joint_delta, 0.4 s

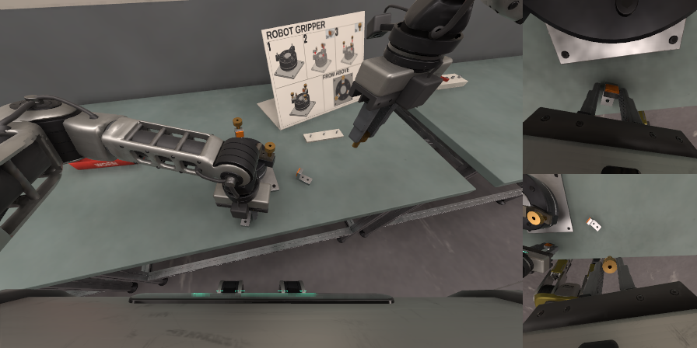R joints 98 52 -79 120 -77 102 -134, 361 -189 1072, 0 0 -100, 39 -92 0, 24. L joints 75 24 -99 122 -110 85 -88, 286 38 867, 0 0 -100, -14 -99 0, 33. Torso joints 430. Base. Head 0 55. Camera 112 0 1292, 57 0 -82, 0 -100 0

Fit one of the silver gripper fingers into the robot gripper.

R500500500500500500500494 L504500504503506503499467 B500500500
